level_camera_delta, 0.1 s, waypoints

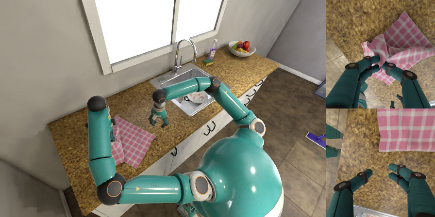R 6 733 529, 0 100 0, -91 0 42, 36, tips 0 -27 145, 12 26 147, -12 26 146. L -229 659 392, 1 100 1, -17 0 99, 0, tips 0 8 144, 12 -9 146, -12 -8 145. Camera 1722, 4 74 67, 100 -5 0

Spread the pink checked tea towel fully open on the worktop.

R453526461499502501501t500500500i500500500m500500500 L496499498500503500501t500475484i500521489m500519490
